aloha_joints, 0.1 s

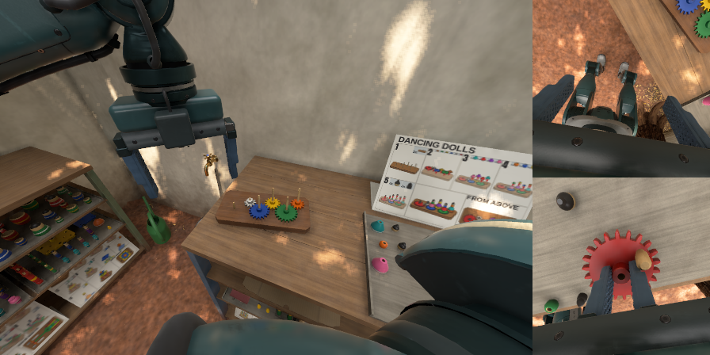R joints 57 141 -110 118 98 -42 14, 17 -564 77, 0 0 -100, -72 -70 0, 21. L joints 110 12 -75 97 -67 106 -89, 352 -14 377, 0 0 -100, 0 -100 0, 110. Torso joints 470. Base. Camera 109 -33 550, 72 -30 -62, -39 -92 0
[1.920, 0.203, -1.306, 1.684, -1.177, 1.847, -1.558, 1.00, 0.989, 2.460, -1.924, 2.052, 1.709, -0.734, 0.244, 0.19, 0.470, 0.000, 0.000, 0.000]

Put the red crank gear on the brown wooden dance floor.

[1.920, 0.203, -1.306, 1.685, -1.177, 1.847, -1.558, 1.00, 0.987, 2.460, -1.920, 2.053, 1.709, -0.736, 0.247, 0.00, 0.470, 0.000, 0.000, 0.000]
